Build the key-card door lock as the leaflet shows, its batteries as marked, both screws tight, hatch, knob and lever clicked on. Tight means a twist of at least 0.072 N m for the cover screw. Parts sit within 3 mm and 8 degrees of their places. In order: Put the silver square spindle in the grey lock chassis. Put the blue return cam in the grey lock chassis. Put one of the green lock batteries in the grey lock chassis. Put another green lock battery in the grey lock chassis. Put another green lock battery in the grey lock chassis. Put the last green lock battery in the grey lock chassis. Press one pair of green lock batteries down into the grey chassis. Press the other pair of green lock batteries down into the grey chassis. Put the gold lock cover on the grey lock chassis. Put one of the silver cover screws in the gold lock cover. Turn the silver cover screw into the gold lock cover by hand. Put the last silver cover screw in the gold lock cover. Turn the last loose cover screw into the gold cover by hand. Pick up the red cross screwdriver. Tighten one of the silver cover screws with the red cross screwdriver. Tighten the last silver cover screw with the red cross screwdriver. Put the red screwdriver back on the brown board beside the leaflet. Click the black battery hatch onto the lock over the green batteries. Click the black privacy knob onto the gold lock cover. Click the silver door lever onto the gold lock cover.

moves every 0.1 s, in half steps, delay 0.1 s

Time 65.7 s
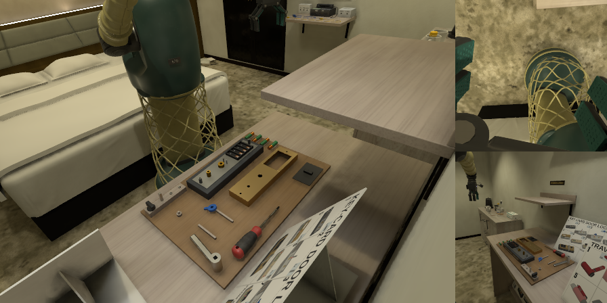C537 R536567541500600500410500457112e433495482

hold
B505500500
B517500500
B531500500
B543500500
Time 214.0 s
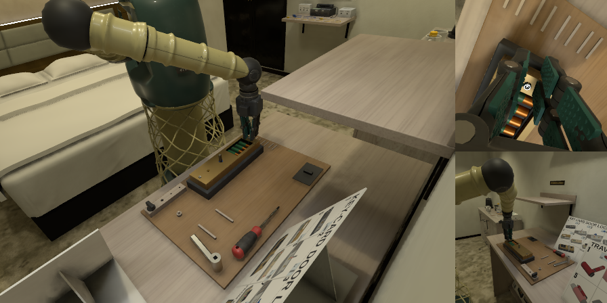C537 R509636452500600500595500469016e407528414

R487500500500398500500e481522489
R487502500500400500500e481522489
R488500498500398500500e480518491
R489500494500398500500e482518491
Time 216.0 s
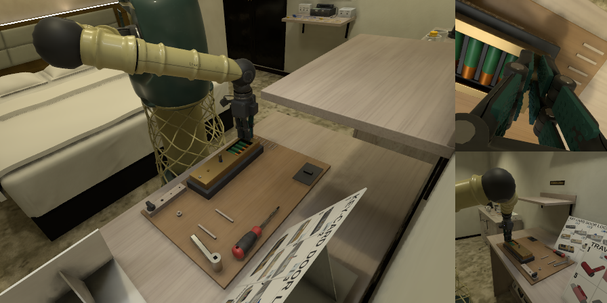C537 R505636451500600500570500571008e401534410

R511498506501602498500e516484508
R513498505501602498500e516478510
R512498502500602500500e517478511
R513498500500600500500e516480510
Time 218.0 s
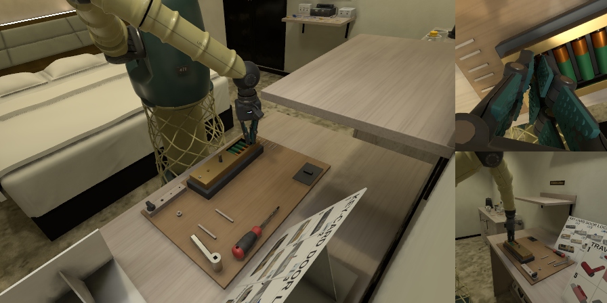C537 R507636445501600500400501506008e416501429

R489496502501590503500e524456540
R490496503499568502515e518466532
R495496502499540502510
R497498501
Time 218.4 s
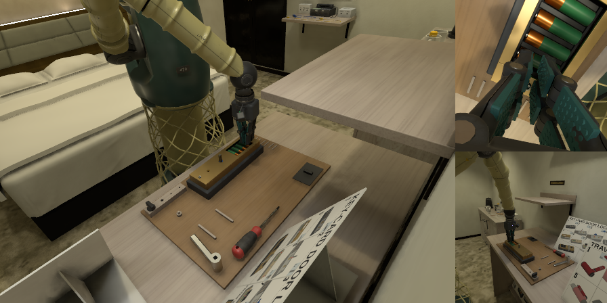C537 R505635446500600500417500555018e420494436

R500500500500502500500
R500500500
hold
hold
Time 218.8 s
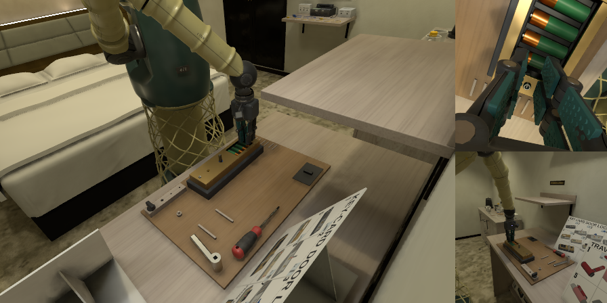C537 R505635446500600500417500556018e420493436

hold
R498480493498494499500
R498460482496484499500
R497456456490462498500e457494489
R494468430485440499528e451506478
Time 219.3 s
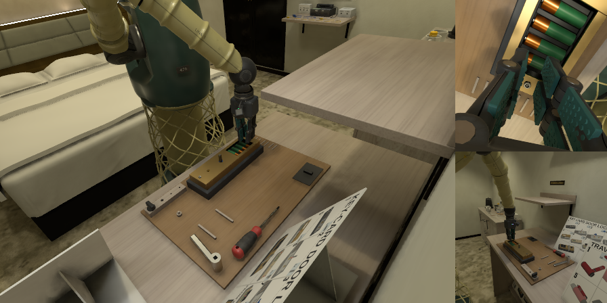C537 R505630443501600498412502548018e415491436

R493482408482424498500e447514470
R492490399478416496500e444520467
R491494397476412496500e436528464
R491498397477414494500e431536462
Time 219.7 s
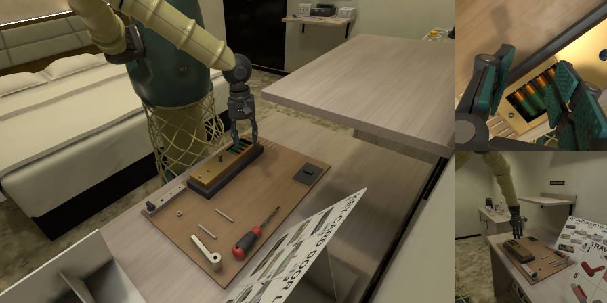C537 R503626422508599485401507490046e402496428

R492502399479416493500e423544459
R494502404481420489500e418554457
R493502414485428488500e416562457
R494500423490436488500e415572459
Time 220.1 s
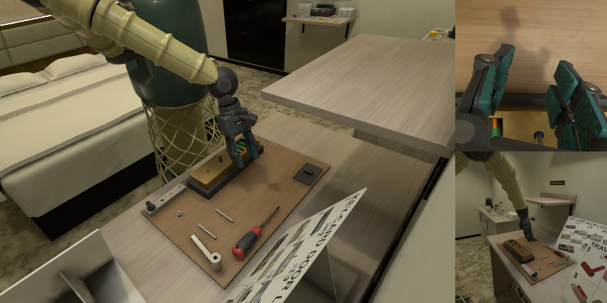C537 R501626400525595482426507433046e384508419

R494498428490438488500e413590458
R495500430492440487500e418598462
R494500434494444487500e432594469
R495500437496446488500e448594475
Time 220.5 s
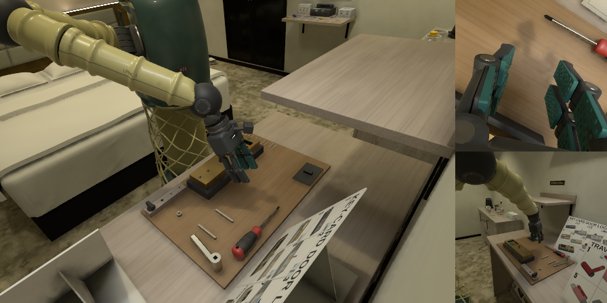C537 R500626385540591491464507407046e368528411

R497498439498446487500e457596478
R494500440499446485500e469600480
R492502440499446485500
R493504438500444483500
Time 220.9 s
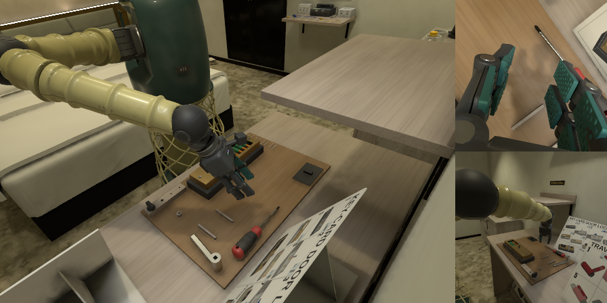C537 R499626371549587509505507400046e361548407

R496506435500440483500
R495512430502438484500
R497520433501440485500e576576489
R496530435499442485500
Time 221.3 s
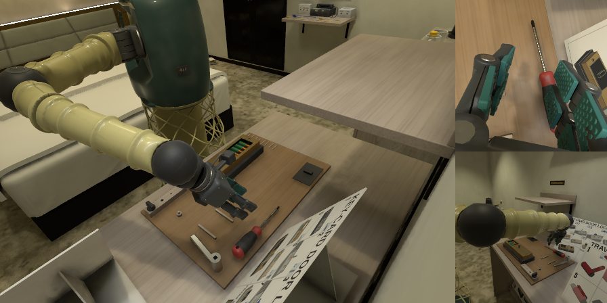C537 R497627356550581532549505413046e372566404

R498540448500452487500
R500546470501470492500
R502540488499486497500
R501520496498494499500
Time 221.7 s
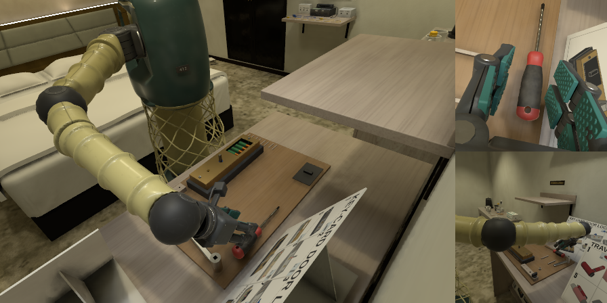C537 R496636346544576547573500431046e387575404

R500502500
hold
hold
hold
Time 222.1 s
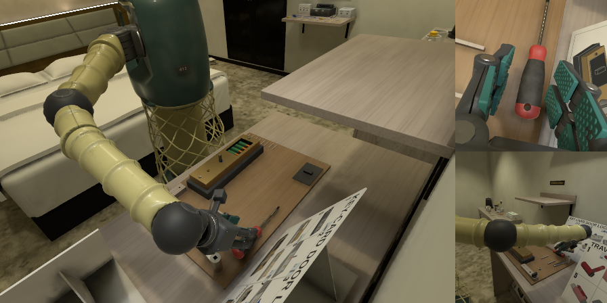C537 R496638346544576548574500433046e387576404

R506510496500498500500
R510520491500496500500
R510528491
R504528495
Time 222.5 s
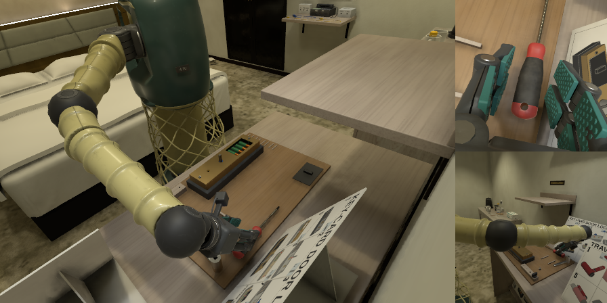C537 R497641345543576548575500434046e392578405

R500524500
R500520500
R502512501
hold
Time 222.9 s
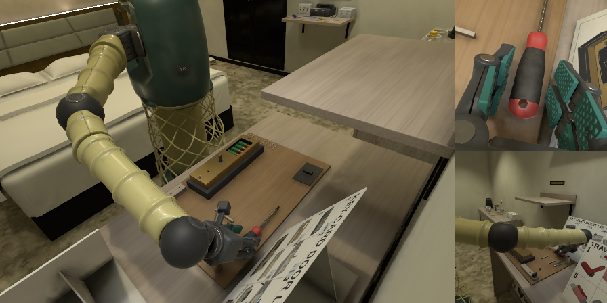C537 R497646344543576548575500434046e394580405

hold
R500500500500500500474
R500500500
hold
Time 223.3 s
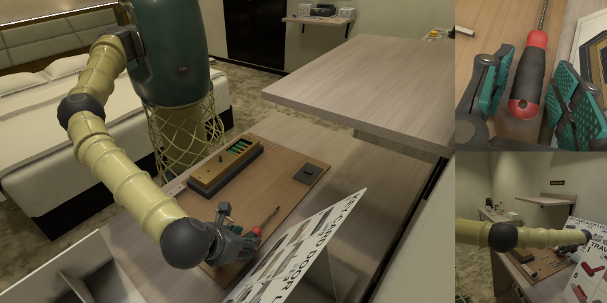C537 R498646344543576548575500434040e394580405

hold
hold
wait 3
R500492500
R499478502e495496496
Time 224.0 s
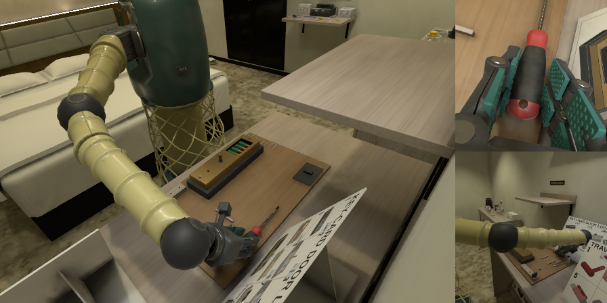C537 R497646344543576548575500434033e394580405

R499474502
hold
R502494501
hold
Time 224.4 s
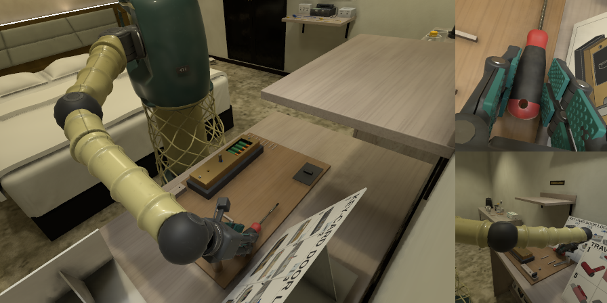C537 R497642344543576548575500434033e393579405

R500498500
hold
hold
R500498500
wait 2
